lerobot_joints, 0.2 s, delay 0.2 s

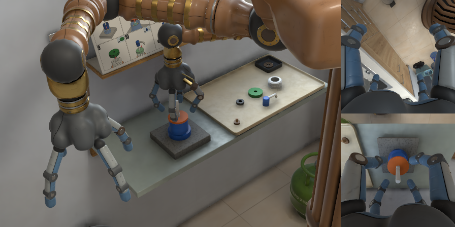R joints -33 64 -69 62 58 -94 21, 446 434 146, 0 0 -100, 38 93 0, 86, tips 0 -52 178, 53 0 178, 0 53 179, -53 0 179. L joints 51 92 80 119 -97 -97 -46, -64 729 400, 0 0 -100, 57 -82 0, 195, tips 0 110 179, 110 0 179, 0 -110 179, -110 0 179. Torso joints 405. Camera -844 660 1107, 79 -12 -60, -21 -97 -8
{"right_j1.pos": -33.2, "right_j2.pos": 64.4, "right_j3.pos": -69.5, "right_j4.pos": 61.9, "right_j5.pos": 57.6, "right_j6.pos": -94.0, "right_j7.pos": 21.2, "right_grip.pos": 44, "right_thumb_x.pos": 0.0, "right_thumb_y.pos": -52.4, "right_thumb_z.pos": 178.2, "right_index_x.pos": 52.5, "right_index_y.pos": -0.1, "right_index_z.pos": 178.3, "right_middle_x.pos": 0.0, "right_middle_y.pos": 52.9, "right_middle_z.pos": 178.6, "right_ring_x.pos": -52.8, "right_ring_y.pos": -0.3, "right_ring_z.pos": 178.6, "left_j1.pos": 51.0, "left_j2.pos": 92.5, "left_j3.pos": 80.3, "left_j4.pos": 118.8, "left_j5.pos": -96.5, "left_j6.pos": -97.1, "left_j7.pos": -45.7, "left_grip.pos": 100, "left_thumb_x.pos": 0.0, "left_thumb_y.pos": 109.8, "left_thumb_z.pos": 178.8, "left_index_x.pos": 109.8, "left_index_y.pos": 0.0, "left_index_z.pos": 178.8, "left_middle_x.pos": 0.0, "left_middle_y.pos": -109.9, "left_middle_z.pos": 178.8, "left_ring_x.pos": -109.8, "left_ring_y.pos": 0.0, "left_ring_z.pos": 178.8, "t1.pos": 404.6}

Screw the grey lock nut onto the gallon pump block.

{"right_j1.pos": -29.0, "right_j2.pos": 65.3, "right_j3.pos": -68.3, "right_j4.pos": 68.7, "right_j5.pos": 58.7, "right_j6.pos": -99.1, "right_j7.pos": 22.4, "right_grip.pos": 41, "right_thumb_x.pos": 0.0, "right_thumb_y.pos": -49.9, "right_thumb_z.pos": 177.7, "right_index_x.pos": 47.4, "right_index_y.pos": -0.1, "right_index_z.pos": 177.3, "right_middle_x.pos": 0.0, "right_middle_y.pos": 47.2, "right_middle_z.pos": 177.1, "right_ring_x.pos": -47.2, "right_ring_y.pos": -0.3, "right_ring_z.pos": 177.1, "left_j1.pos": 51.0, "left_j2.pos": 92.4, "left_j3.pos": 80.4, "left_j4.pos": 118.9, "left_j5.pos": -96.4, "left_j6.pos": -97.1, "left_j7.pos": -45.7, "left_grip.pos": 100, "left_thumb_x.pos": 0.0, "left_thumb_y.pos": 109.8, "left_thumb_z.pos": 178.8, "left_index_x.pos": 109.9, "left_index_y.pos": 0.0, "left_index_z.pos": 178.8, "left_middle_x.pos": 0.0, "left_middle_y.pos": -109.9, "left_middle_z.pos": 178.8, "left_ring_x.pos": -109.9, "left_ring_y.pos": 0.0, "left_ring_z.pos": 178.8, "t1.pos": 405.5}
